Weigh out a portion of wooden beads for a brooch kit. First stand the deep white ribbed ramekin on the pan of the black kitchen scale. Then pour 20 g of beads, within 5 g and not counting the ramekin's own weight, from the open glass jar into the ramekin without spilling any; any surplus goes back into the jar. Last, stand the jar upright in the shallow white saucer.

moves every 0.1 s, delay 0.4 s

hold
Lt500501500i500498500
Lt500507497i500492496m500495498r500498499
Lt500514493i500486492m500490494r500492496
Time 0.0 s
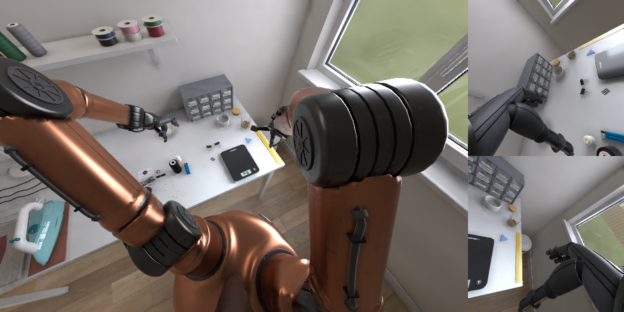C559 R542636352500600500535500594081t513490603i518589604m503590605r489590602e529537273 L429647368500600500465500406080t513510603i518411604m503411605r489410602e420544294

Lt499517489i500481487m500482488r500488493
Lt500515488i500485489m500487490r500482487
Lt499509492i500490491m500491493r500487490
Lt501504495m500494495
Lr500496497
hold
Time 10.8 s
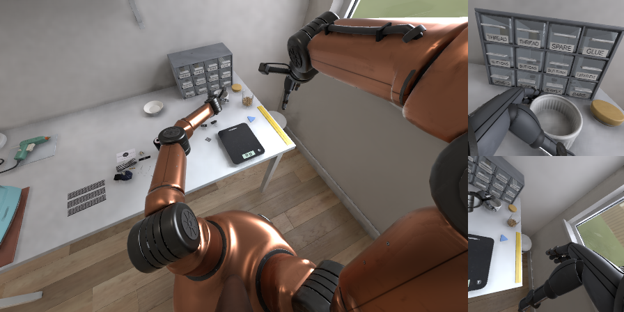C559 R542586353500600500535500594081t513490603i518589604m503590605r489590602e550526254 L481660450552556565578500437080t513521598i518404600m503403601r489403598e447621334

Lt500496502i500501500m500505500r500504501
Lt500496503i500499500m500505500r500504501
Lt500495502m500506500r500506500
Lt500498501m500506501r500506500
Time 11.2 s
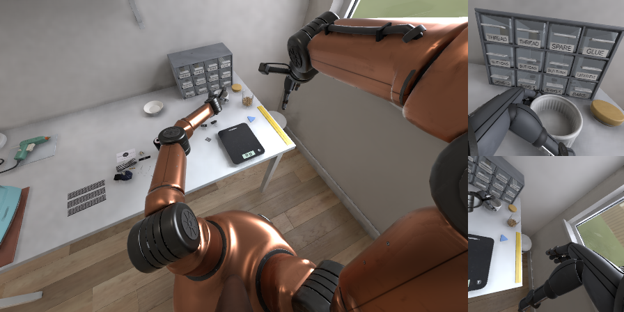C559 R542586353500600500535500594081t513490603i518589604m503590605r489590602e550526254 L481660450552556565578500437080t513516600i518409604m503410605r489408601e447621334

Lt500495502i500502501m500501501
Lt500488504i500506502m500502501
Lt500483505i500509503m500504500
Lt500483504i500510503m500506500
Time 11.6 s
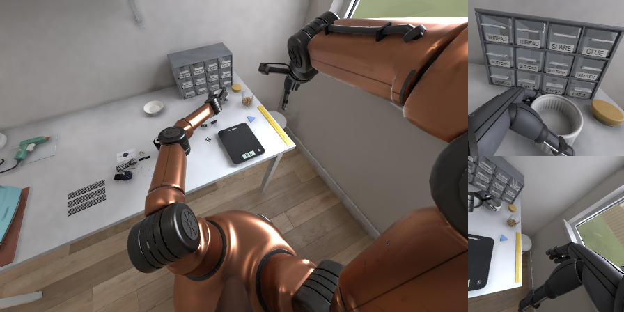C559 R542586353500600500535500594081t513490603i518589604m503590605r489590602e550526254 L481660450552556565578500437080t512515601i518408603m503414605r490414602e447621334

Lt500486503m500507500
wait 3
L500498499
L500496499e498503500
L500494499
L500492499
L499489499
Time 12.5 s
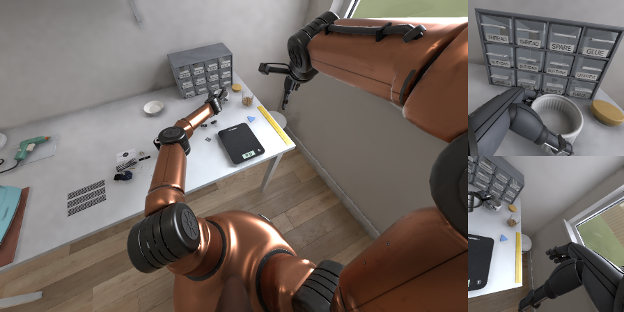C559 R542586353500600500535500594081t513490603i518589604m503590605r489590602e550526254 L481660450552556565578500437080t512510603i518411604m503415605r490417602e447621334

L500489499
L500489499t502488503i499508502
L501490498
L501492498
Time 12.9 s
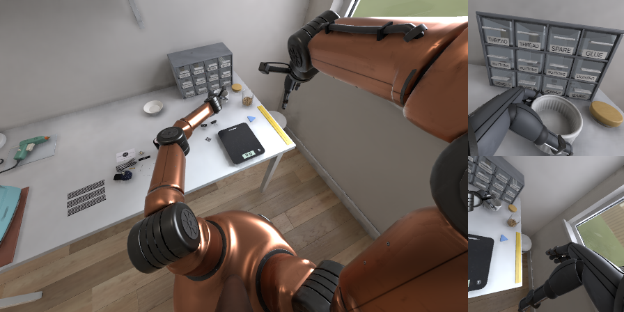C559 R542586352500600500535500594081t513490603i518589604m503590605r489590602e550526254 L481658449552556565578500437080t512510603i518411604m503415605r490417602e446621334

L500495499
L500497500501500501500
L499498500
L500498500500500500500
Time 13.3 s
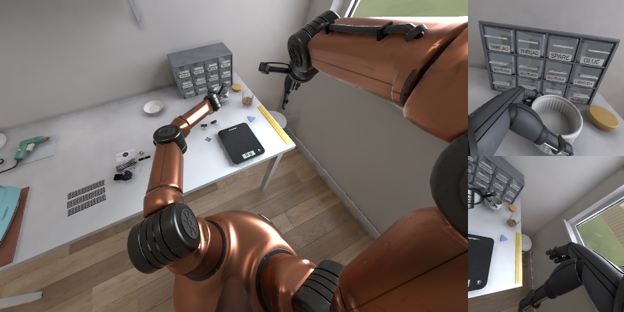C559 R542586352500600500535500594081t513490603i518589604m503590605r489590602e550526254 L481654449552556565578500437080t512510603i517412604m503415605r490417602e444619334

hold
hold
L500499499
hold
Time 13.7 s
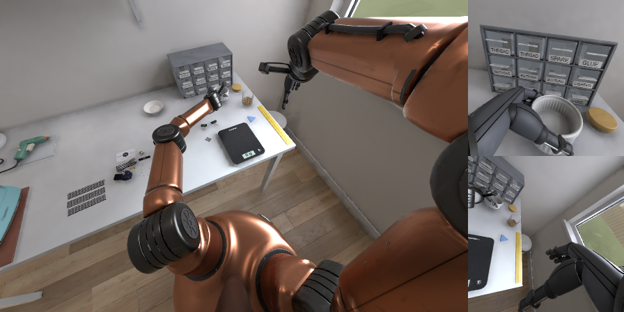C559 R542586352500600500535500594081t513490603i518589604m503590605r489590602e550526254 L481653449551556565578501437080t512510603i517412604m503415605r490417602e444619334

hold
L500498499
L501495496
L501491493500501499500
L502487489501502499500t500488503i500506502m501507501
L505483485501503499500
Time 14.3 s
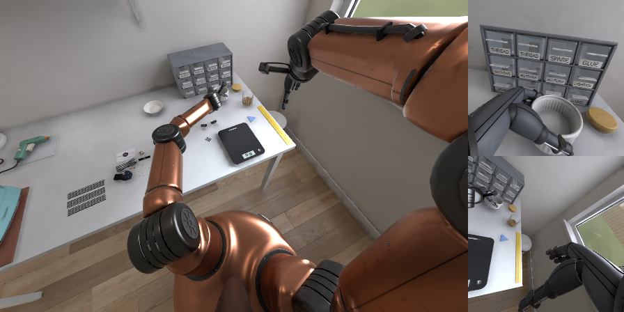C559 R542586352500600500535500594081t513490603i518589604m503590605r489590602e550526254 L481653449552556565578500437080t512510603i517412604m503415605r490417602e444618334

L506483481501504499500
L506488477500505499500
L506493475500506500500e477500490
L508497475500507500500
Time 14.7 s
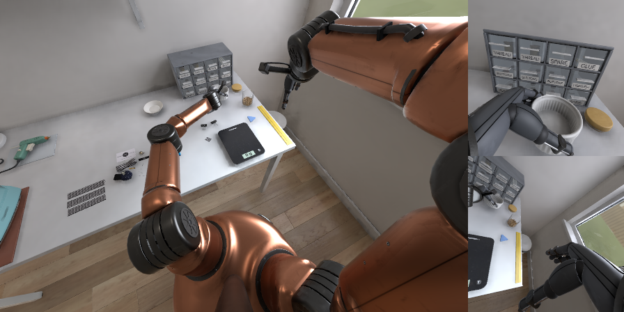C559 R542586352500600500535500594081t513490603i518589604m503590605r489590602e550526254 L482650446553555564577500436080t512510603i517412604m503415605r490417602e439617333

L509499474500508499500
L508499473500508499500
L508500472500508500500
L508500472500508500500
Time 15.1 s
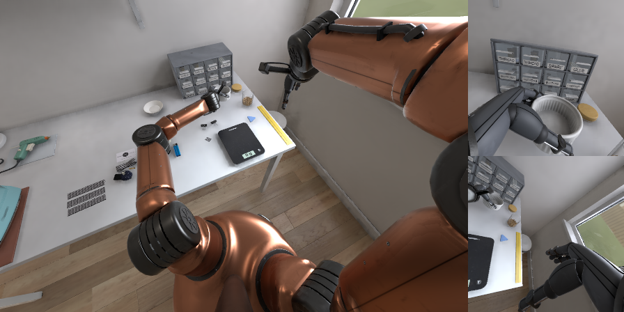C559 R543586353500600500535500594081t513490603i518589604m503590605r489590602e550526254 L485644436558554561572500431080t512511603i517411604m503415606r490417602e429615330

L509499472500508500500e485503489
L509499473500508500500e486503489
L509499473500508499500
L509499473500508499500
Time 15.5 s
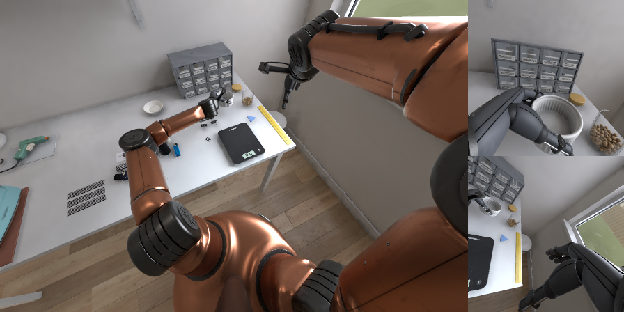C559 R542586353500600500535500594081t513490603i518589604m503590605r489590602e550526254 L489644424565554554564500423080t512511603i517411604m503415606r490417602e421615325

L508499473500507500500t502488503i500507502
L508499472500507500500
L508500471500508500500
L508500472500508500500e488500489
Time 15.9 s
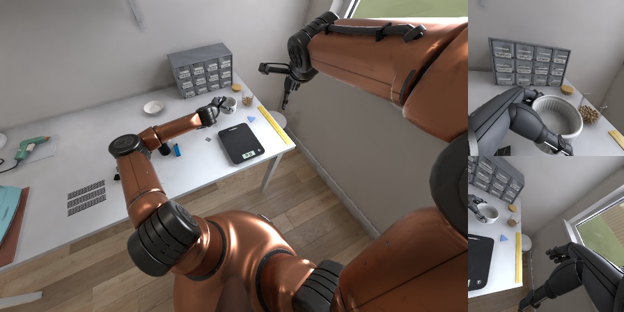C559 R542587352500600500535500594081t513490603i518589604m503590605r489590602e550526254 L493645412571554546554499416080t512511603i517411604m503415606r490417602e414616320

L508500474500508499500e489503489
L508500474500508499500
L508500473500508500500
L509500472500508500500
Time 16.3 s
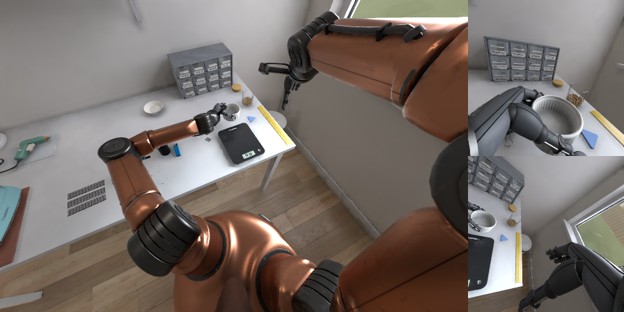C559 R542586353500600500535500594081t513490603i518589604m503590605r489590602e550526254 L496645399576554537545500410080t512511603i517412604m503415606r490417602e409615316

L508501472500507500500
L508504474500507500500
L507508478500506500500
L507513483500505499500e498516493
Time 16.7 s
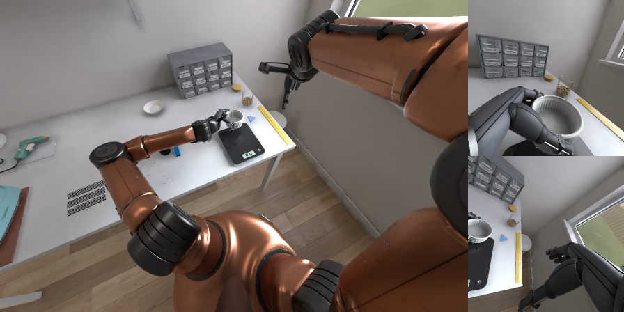C559 R542586353500600500535500594081t513490603i518589604m503590605r489590602e550526254 L500645387580553528533500406080t512511603i517412604m503415606r490417602e405615312

L505514487500503499500
L503513490500502500500
L502509494
L501505497500501500500
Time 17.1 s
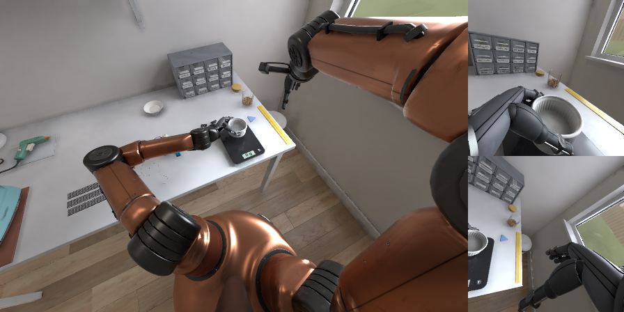C559 R542586353500600500535500594081t513490603i518589604m503590605r489590602e550526254 L503647375582553520524500403080t512511603i517412604m503415606r490417602e402615309

L500502498
hold
hold
hold
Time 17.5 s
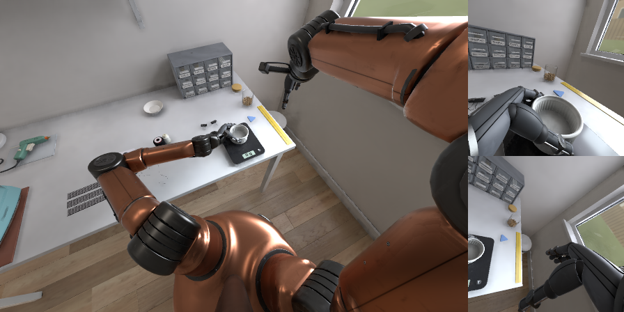C559 R542586353500600500535500594081t513490603i518589604m503590605r489590602e550526254 L505653371583553517520500402080t512511603i517412604m503415606r490417602e402621306

L500500500
L500501500t500489503
L500502500
L500502499
L500502499
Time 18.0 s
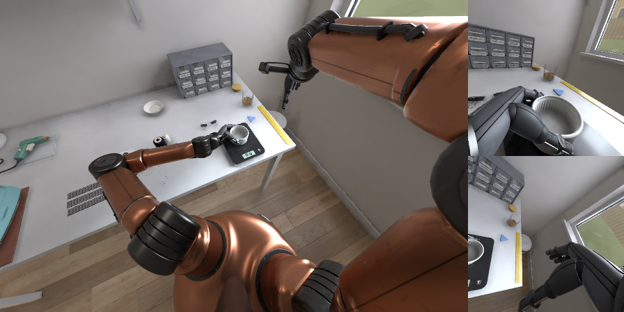C559 R542586353500600500535500594081t513490603i518589604m503590605r489590602e550526254 L505653371583553517520500402080t512511603i517412604m503415606r490417602e402622306

L500502500
L500502500
hold
L500501500
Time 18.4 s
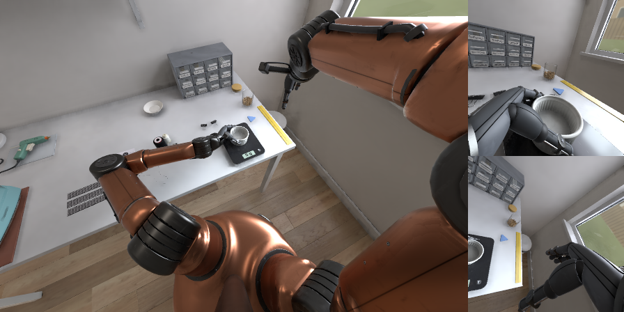C559 R542586353500600500535500594081t513490603i518589604m503590605r489590602e550526254 L505654370583553517520500402080t512511603i517412604m503415606r490417602e402623306

hold
L500501500
hold
L500501500
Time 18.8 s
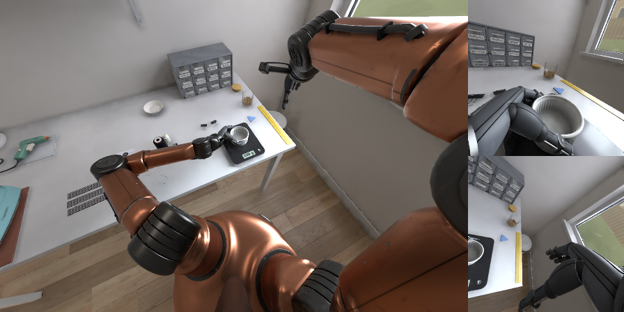C559 R542586353500600500535500594081t513490603i518589604m503590605r489590602e550526254 L505655370583553517520500402080t512511603i517412604m504416606r490417602e402623306

L500499500
hold
hold
hold
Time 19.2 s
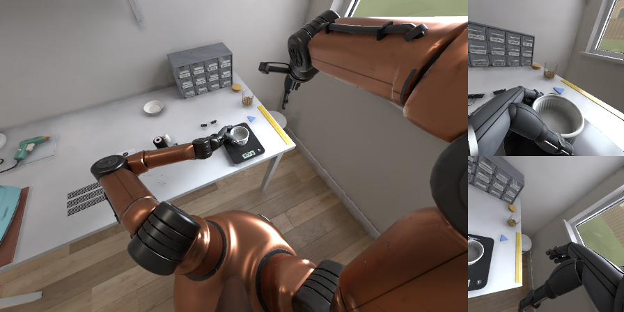C559 R542586353500600500535500594081t513490603i518589604m503590605r489590602e550526254 L505656371583553517520500402080t512511603i518412604m504416606r490417602e402624306

hold
Lt502489503
L500500500t501494502i500503501m500503500
Lt500501500i500501500m500501500
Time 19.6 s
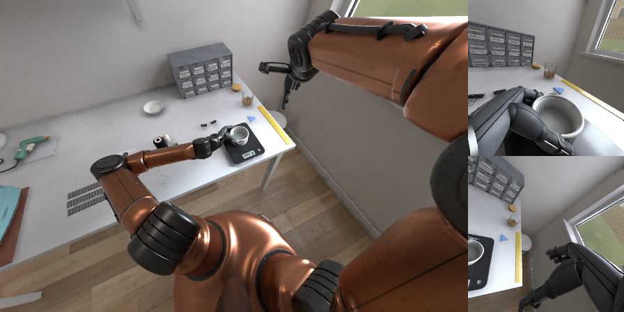C559 R542586353500600500535500594081t513490603i518589604m503590605r489590602e550526254 L505655371583553517520500402080t512511603i518412604m504416606r490417602e402623306

Lt499502499i500498499m500498500r500498500
Lt499504498i500496499m500496500r500495500
Lt500508496i500488494m500487495r500484495
Lt502514490i500487492m500484492r500485494
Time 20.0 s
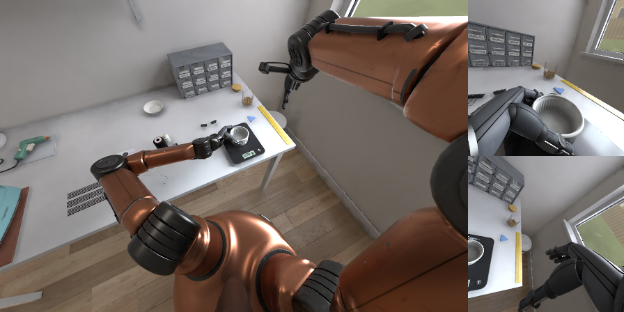C559 R542586353500600500535500594081t513490603i518589604m503590605r489590602e550526254 L505655371583553517520500402080t513512603i518412604m504415606r490417602e402624306

Lt501510492m500487492
Lt500504496r500492495
Lt501499501r500495497
Lt498499502
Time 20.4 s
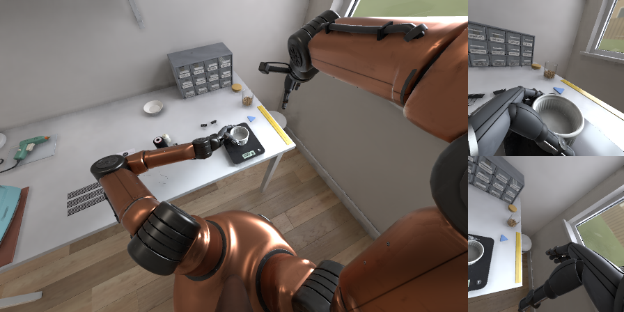C559 R542586353500600500535500594081t513490603i518589604m503590605r489590602e550526254 L505655371583553517520500402080t512518600i518404601m504407604r490407600e402624306

Lt499500500
Lt500499500i500501500
Lt501499500
hold
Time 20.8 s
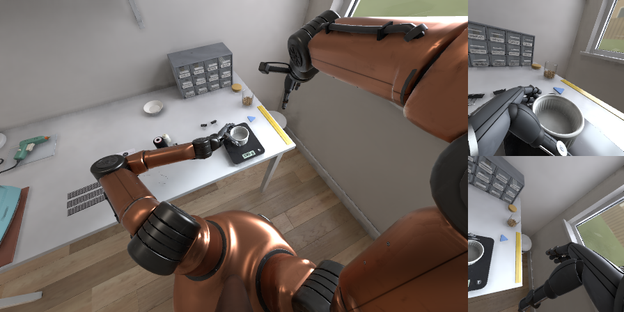C559 R542586353500600500535500594081t513490603i518589604m503590605r489590602e550526254 L505656371583553517520500402080t513525595i518397596m504398597r489397594e402623306

hold
L499498499
L498495499
L497488499
L495481499
L493475499500500499500
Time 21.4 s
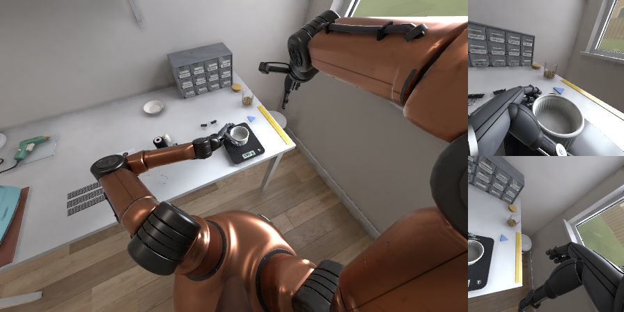C559 R542586353500600500535500594081t513490603i518589604m503590605r489590602e550526254 L505655371583553517520500402080t513524596i518398596m504397597r489397594e402623306

L493471500501500499500
L493474506501499499500
L494480513501498499500e499489501
L497489523501496498500e505499507
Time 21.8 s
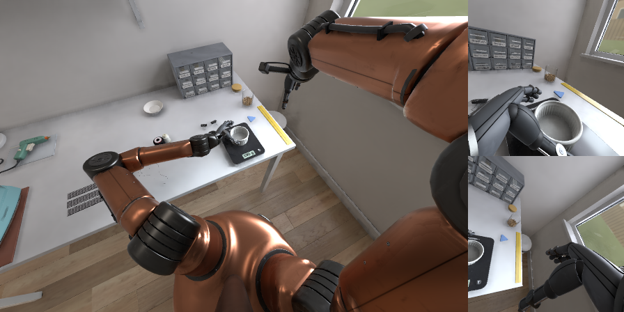C559 R542586353500600500535500594081t513490603i518589604m503590605r489590602e550526254 L503649370583553517520500402080t513524596i518398596m504397597r489397594e400619306

L499496530500495498500e509502512
L500499533501495498500
L500501534501494498500
L499502535501493498500
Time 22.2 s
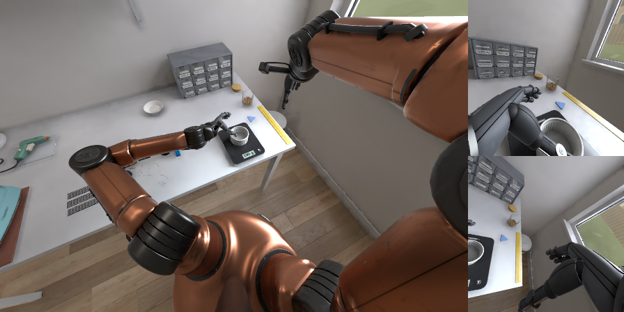C559 R542586353500600500535500594081t513490603i518589604m503590605r489590602e550526254 L500639375584551519522500403080t513524596i518398596m504397597r489397594e398610305

L499503535501493498500
L500502534501494498500e516510514
L500501534501494498500e517510514
L500501535501494498500e519508515
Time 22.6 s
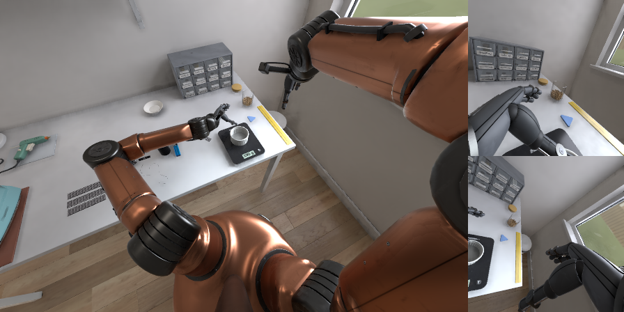C559 R542586353500600500535500594081t513490603i518589604m503590605r489590602e550526254 L500639390584548527530500405080t513524596i518398596m504397597r489397594e404612311

L500501535501494498500e520506515
L500502534501494498500e521508514
L500502534501493498500e522508514
L502504533501494499500e524508514
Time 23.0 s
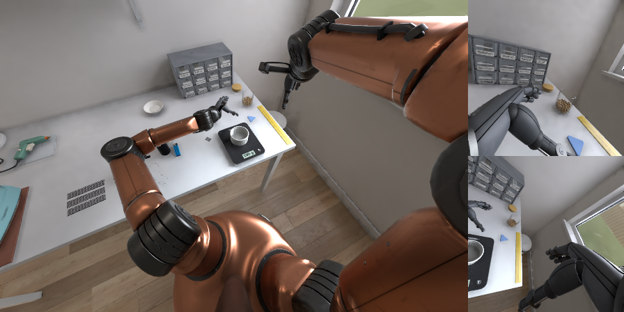C559 R542586353500600500535500594081t513490603i518589604m503590605r489590602e550526254 L500640405582545535539500408080t513524596i518398596m504397597r489397594e411615318

L505506531501495499500
L510510526501496499500
L515514520500497499500
L516515514
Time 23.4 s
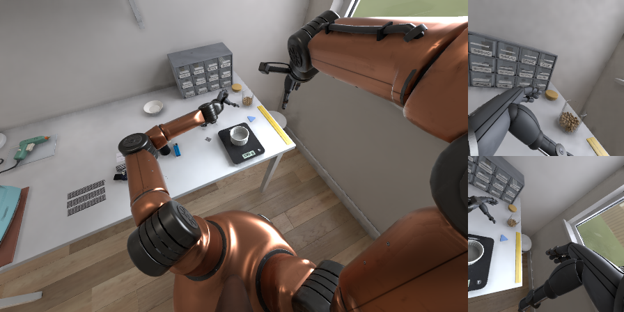C559 R543586353500600500535500594081t513490603i518589604m503590605r489590602e550526254 L501641421580542543547500412080t513524596i518398596m504397597r489397594e420618324

L514514510
L510510506
L505504503
hold
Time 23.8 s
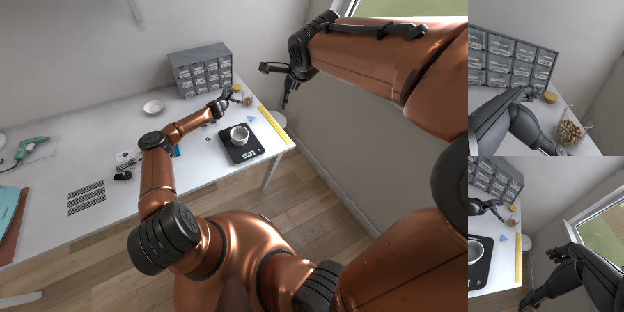C559 R542586353500600500535500594081t513490603i518589604m503590605r489590602e550526254 L506646432578541547551500414080t513524596i518398596m504397597r489397594e432622329

hold
hold
L501500500t500495503i500508506m500504503r500505503
L502501501
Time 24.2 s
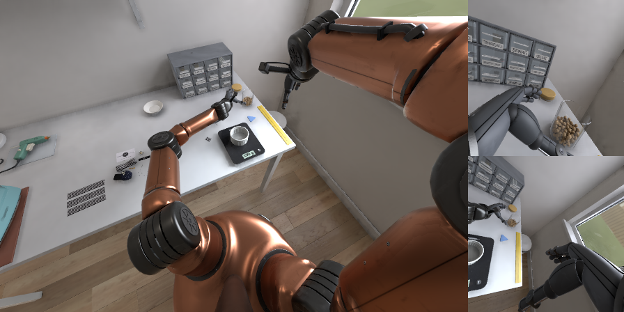C559 R542586353500600500535500594081t513490603i518589604m503590605r489590602e550526254 L509650434578541547552500414080t513524596i518398596m504397597r489397594e438624331

L504502503i500504503m500505503r500505503
L506503504i500503501m500505503r500504503
L510504506t500499501i500501501m500504503r500504503
L511505508t500498501
L512505508t500498502
